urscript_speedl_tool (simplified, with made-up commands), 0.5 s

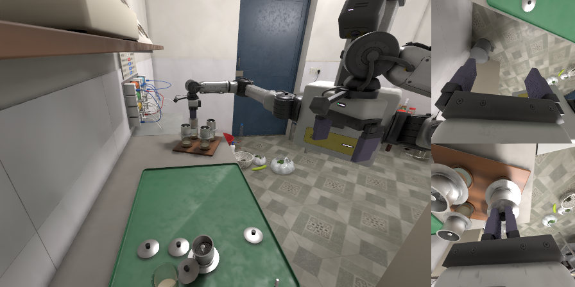R -129 368 1161, 0 100 0, -16 0 99, 12. L 270 177 383, 0 100 0, -30 0 95, 94. Base. Camera 1329, 1 43 90, 100 -2 0

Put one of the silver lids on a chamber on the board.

right: speedl(in_tool([0.001, 0.001, 0.000, 0.01, 0.00, 0.00]), a=5)
right: rq_move(189)
left: speedl(in_tool([0.000, 0.000, 0.000, 0.00, 0.00, 0.00]), a=5)
left: rq_move(0)
set_base([0.000, 0.000, 0.000])
